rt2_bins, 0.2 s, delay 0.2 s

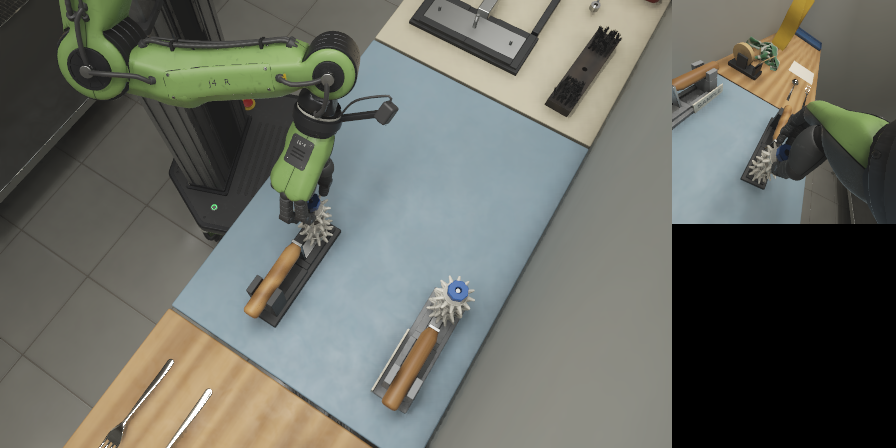R 324 -417 152, 9 1 -100, -38 -92 -5, 31, tips 15 24 125, 24 69 126, 6 71 126, -10 43 57. Base. Camera 438 -731 916, -9 35 -93, 98 22 -1

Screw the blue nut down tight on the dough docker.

0 129 128 129 123 131 205 148 128 128 128 128 128 128 128 127 129 128 128 130 128 128 128
